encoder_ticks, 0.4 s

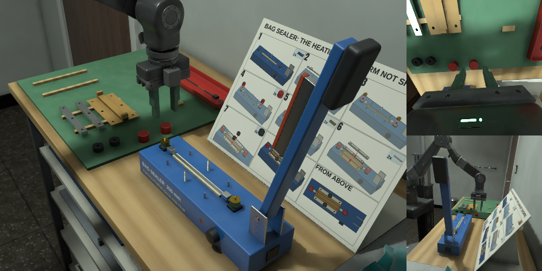R joints -98 51 71 0 59 93, 41 588 70, 0 0 -100, -8 100 0, 40. Torso joints 472. Base. Camera 816 198 571, -70 45 -55, 53 85 1
931,2623,2853,2049,2715,3111,40,472,0,0,2048

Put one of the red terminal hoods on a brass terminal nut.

933,2665,2864,2051,2660,3109,40,472,0,0,2048
